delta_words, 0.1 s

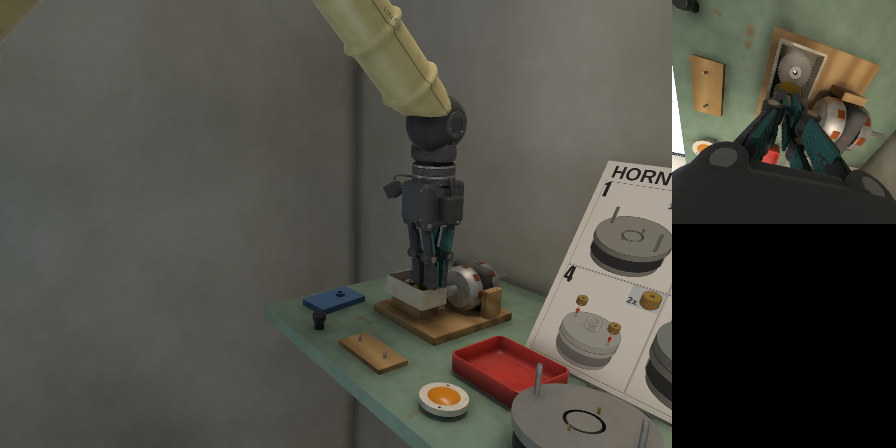R 146 280 755, 1 100 0, 85 0 53, 6. Camera 367, 0 26 97, 100 0 0

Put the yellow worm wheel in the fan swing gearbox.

R left 1 down 1 cw 1 open 15
